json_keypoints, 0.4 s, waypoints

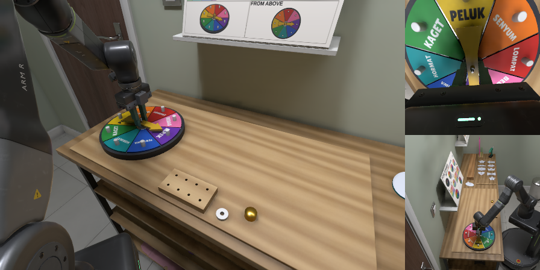R 275 494 58, 1 0 -100, 82 58 1, 23. Base. Camera 241 -153 444, 30 73 -61, 91 -41 -5
{"arm": {"points": [273.7, 493.4, 178.3, 257.2, 481.5, 58.0, 292.6, 506.4, 58.5]}, "base": [0.0, 0.0, 0.000]}

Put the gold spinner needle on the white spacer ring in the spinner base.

{"arm": {"points": [275.0, 493.5, 177.6, 250.2, 476.4, 57.6, 299.7, 510.9, 57.6]}}
